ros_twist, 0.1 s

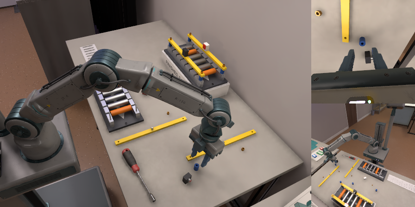R 573 -334 75, -16 -3 -99, 23 -97 0, 40. Base. Camera 234 -697 843, 29 63 -72, 91 -41 1

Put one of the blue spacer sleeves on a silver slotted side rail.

twist: {linear: {x: 0.000, y: 0.004, z: -0.111}, angular: {x: 0.00, y: 0.00, z: 0.00}}
gripper: {position: 0.040}
cmd_vel: {linear: {x: 0.000, y: 0.000}, angular: {z: 0.00}}
